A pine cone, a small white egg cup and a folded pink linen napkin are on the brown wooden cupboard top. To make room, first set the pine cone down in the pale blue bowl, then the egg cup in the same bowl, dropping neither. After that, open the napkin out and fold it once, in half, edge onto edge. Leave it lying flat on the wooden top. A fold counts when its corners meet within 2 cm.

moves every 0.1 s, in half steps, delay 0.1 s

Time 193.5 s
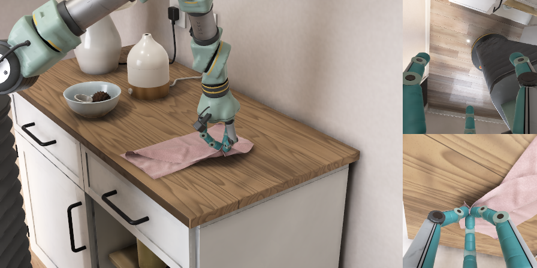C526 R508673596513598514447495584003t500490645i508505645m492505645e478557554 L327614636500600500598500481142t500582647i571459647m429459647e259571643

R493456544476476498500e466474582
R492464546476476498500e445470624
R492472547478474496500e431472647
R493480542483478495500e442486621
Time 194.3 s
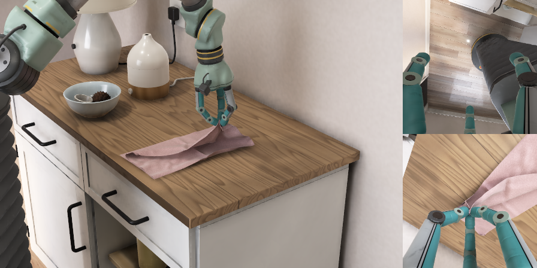C526 R506666608514599498430511571003t500490645i508505645m492505645e465551581 L327614636500600500598500481142t500582647i571459647m429459647e259571643

hold
hold
hold
hold
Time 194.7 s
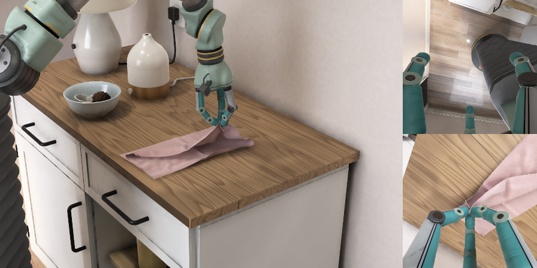C526 R506666608514599498430511571003t500490645i508505645m492505645e466551581 L327614636500600500598500481142t500582647i571459647m429459647e259571643

hold
hold
hold
hold
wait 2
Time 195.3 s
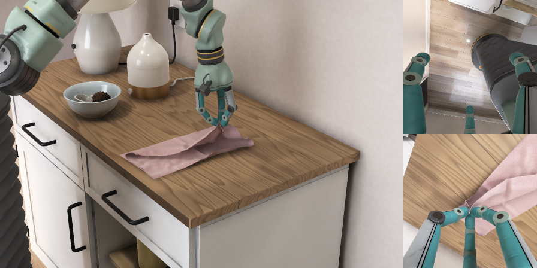C526 R506666608514599498430511571003t500490645i508505645m492505645e466551581 L327614636500600500598500481142t500582647i571459647m429459647e259571643

hold
hold
hold
hold
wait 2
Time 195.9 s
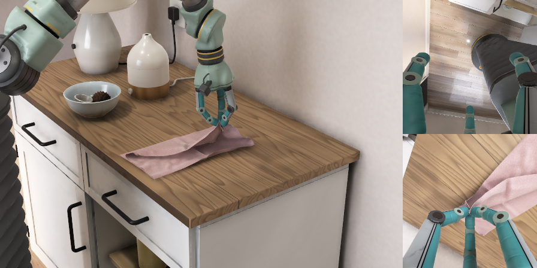C526 R506666608514599498430511571003t500490645i508505645m492505645e466551581 L327614636500600500598500481142t500582647i571459647m429459647e259571643

hold
hold
R501498498502498499500
R506502500505496497500
R512508501508494494500
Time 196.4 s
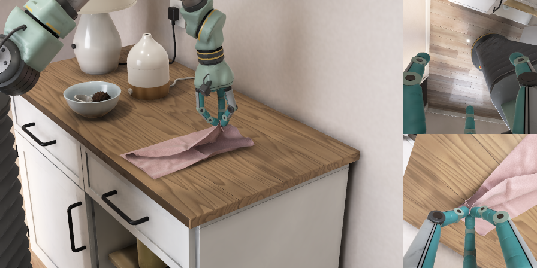C526 R507666608515599499430511570003t500490645i508505645m492505645e466551581 L327614636500600500598500482142t500582647i571459647m429459647e259571643

R517512505513492491500
R519514507520490489500
R517516513524486486500
R511514515527482484500
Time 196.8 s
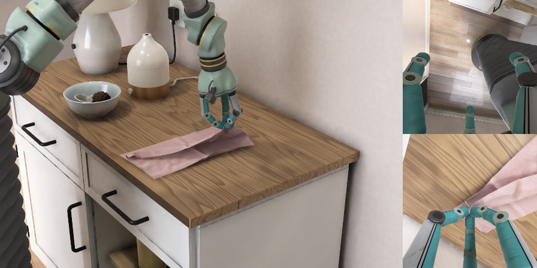C526 R511669610520597510426508567003t500490645i508505645m492505645e469553578 L327614636500600500598500481142t500582647i571459647m429459647e259571643

R501512521529480483500
R490508524529480485500
R481504526528480487500e499506510
R475500524526482488500e490504529
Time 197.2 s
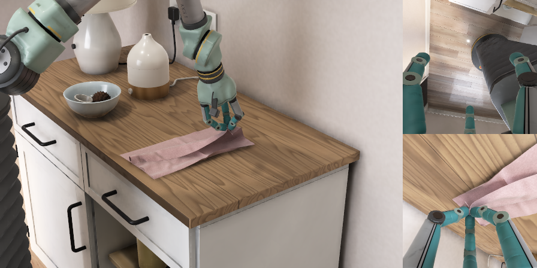C526 R510671614527592529419505559003t500490645i508505645m492505645e471554576 L327614636500600500598500481142t500582647i571459647m429459647e259571643

R467498522525484492500e482502545
R466496520522486493500e479504550
R467494516518486494500e477506550
R470494513516488496500e478508546
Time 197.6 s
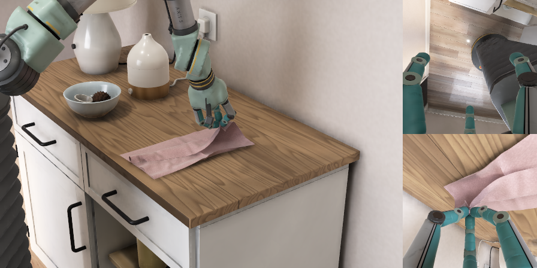C526 R505671619527585544414501551003t500490645i508505645m492505645e467554584 L327614636500600500598500482142t500582647i571459647m429459647e259571643

R473492509514490495500e482508539
R475492508511492497500e485508533
R480494505509494498500e490506524
hold
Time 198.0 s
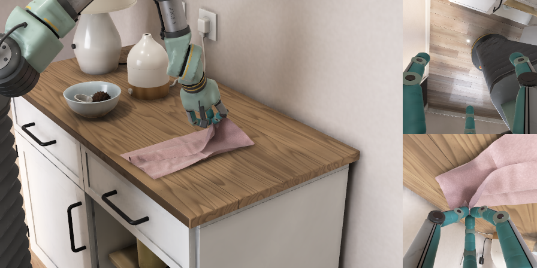C526 R501670621527582551412500547003t500490645i508505645m492505645e465555589 L327614636500600500598500482142t500582647i571459647m429459647e259571643

hold
hold
R498496499
R499496504496498501500
R501494511489496501500
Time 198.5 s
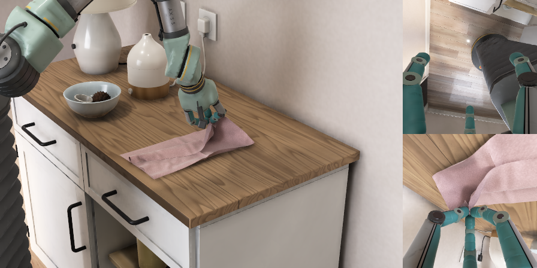C526 R500670621526581552411499546003t500490645i508505645m492505645e464555590 L327614636500600500598500481142t500582647i571459647m429459647e259571643

R504492524480492507500e488490505
R506492531471490509500e495490495
R509490529471490509500e504492485
R514490526476492504500
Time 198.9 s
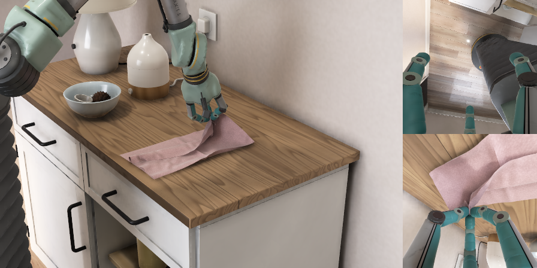C526 R501670626519589541408501540003t500490645i508505645m492505645e463553589 L327614636500600500598500482142t500582647i571459647m429459647e259571643

R513490520481494503500e480508536
R511492520481494503500e450518582
R507494522474492506500e422538624
R505498530467490506500
